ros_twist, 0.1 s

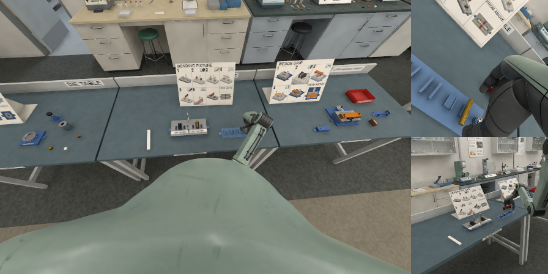R 640 -221 66, 3 -12 -99, 98 18 0, 47, tips 19 11 148, 19 102 150, 8 53 90, -13 48 80. Camera 96 5 834, 49 5 -87, 10 -100 0

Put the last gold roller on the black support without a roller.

twist: {linear: {x: 0.000, y: 0.000, z: 0.000}, angular: {x: 0.00, y: 0.00, z: 0.00}}
gripper: {position: 0.048}
thumb: {thumb_x: 0.000, thumb_y: 0.000, thumb_z: 0.000}
index: {index_x: 0.000, index_y: 0.000, index_z: 0.000}
middle: {middle_x: 0.000, middle_y: 0.000, middle_z: 0.000}
ring: {ring_x: 0.000, ring_y: 0.000, ring_z: 0.000}
